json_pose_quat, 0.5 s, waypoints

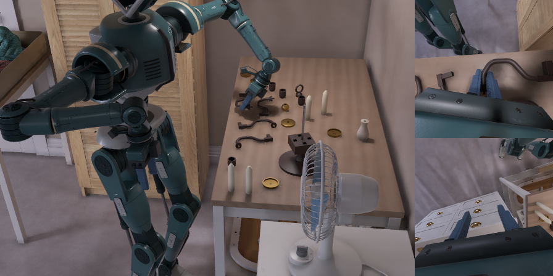R 316 -376 1071, 9 2 -100, -29 96 -1, 60. L 207 435 855, -44 -31 -85, -15 95 -27, 13. Base. Camera 1048 -1286 1940, -43 72 -54, 87 49 -3
{"right": {"position": [0.316, -0.376, 1.071], "rotation": [0.044, -0.146, 0.988, 0.003], "gripper": 0.060}, "left": {"position": [0.207, 0.435, 0.855], "rotation": [0.235, 0.041, -0.960, 0.149], "gripper": 0.013}, "base": [0.000, 0.000, 0.000]}

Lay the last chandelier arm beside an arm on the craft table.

{"left": {"position": [0.207, 0.436, 0.842], "rotation": [0.239, 0.037, -0.959, 0.149], "gripper": 0.009}}
